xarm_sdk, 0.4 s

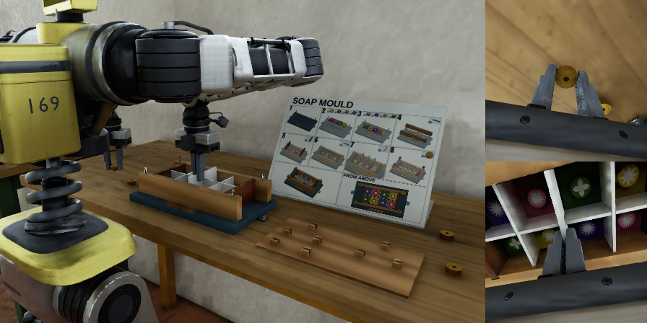R 344 -1 921, 0 -1 -100, 1 -100 1, 3. L 352 366 879, 0 0 -100, 50 -86 0, 26. Base. Camera -335 -616 1233, 78 55 -29, 57 -82 0
right.set_servo_cartesian([343.9, -0.7, 921.3, 179.7, 0.2, 0.6])
right.set_gripper_position(21)
left.set_servo_cartesian([352.3, 365.7, 879.3, -180.0, -0.1, 30.2])
left.set_gripper_position(199)
base.move(0.0, 0.0, 0.0)

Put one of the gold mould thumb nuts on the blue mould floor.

right.set_servo_cartesian([343.7, -0.7, 904.3, 179.7, 0.2, 0.6])
right.set_gripper_position(0)
left.set_servo_cartesian([352.3, 365.7, 879.5, -180.0, -0.1, 30.2])
left.set_gripper_position(0)
